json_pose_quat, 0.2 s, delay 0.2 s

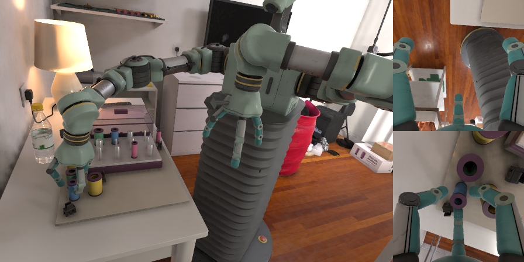R 674 -266 68, 8 -13 -99, -74 66 -15, 40, tips 0 -28 146, 24 14 146, -24 14 146. L 443 93 268, 0 0 -100, 0 -100 0, 142, tips 0 82 147, 71 -41 147, -71 -41 147. Base. Camera 950 280 553, -77 -46 -45, -56 81 14
{"right": {"position": [0.674, -0.266, 0.068], "rotation": [0.011, -0.406, 0.911, -0.077], "gripper": 0.040, "thumb": [0.000, -0.028, 0.146], "index": [0.024, 0.014, 0.146], "middle": [-0.024, 0.014, 0.146]}, "left": {"position": [0.443, 0.093, 0.268], "rotation": [0.000, -1.000, 0.000, 0.001], "gripper": 0.142, "thumb": [0.000, 0.082, 0.147], "index": [0.071, -0.041, 0.147], "middle": [-0.071, -0.041, 0.147]}, "base": [0.000, 0.000, 0.000]}

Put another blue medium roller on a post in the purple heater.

{"right": {"position": [0.674, -0.266, 0.067], "rotation": [0.013, -0.405, 0.911, -0.079], "gripper": 0.030, "thumb": [0.000, -0.021, 0.146], "index": [0.018, 0.010, 0.146], "middle": [-0.018, 0.010, 0.146]}, "left": {"position": [0.443, 0.094, 0.268], "rotation": [0.000, -1.000, 0.000, 0.000]}}
